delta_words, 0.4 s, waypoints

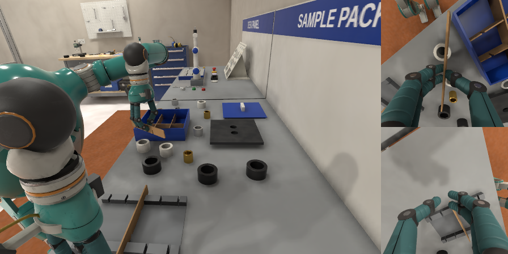R -163 301 179, -4 100 0, -88 -3 48, 13, tips 0 -16 145, 12 15 147, -12 15 146. L -170 295 639, 1 100 -7, 67 5 74, 0, tips 0 8 144, 12 -6 146, -12 -6 146. Base. Camera 1247, -2 43 90, 100 5 0

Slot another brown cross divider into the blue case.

R right 10 down 11 away 105 tipaway 2 ccw 17 tipleft 3 open 1t500500499i500500500m500500500 L right 29 down 2 away 142 tipnear 2 ccw 24 tipright 1 open 1t500477487i500518490m500518491 B500500500
